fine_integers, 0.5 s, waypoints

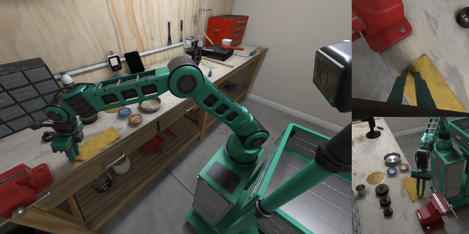R 772 586 28, 19 24 -95, 76 -64 -1, 22. Camera 217 508 556, 52 -54 -67, -72 -69 0
77151,58575,2774,-26956,-12504,-4229,2211

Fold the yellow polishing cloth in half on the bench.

75159,60410,2740,-28084,-12402,-1958,2211
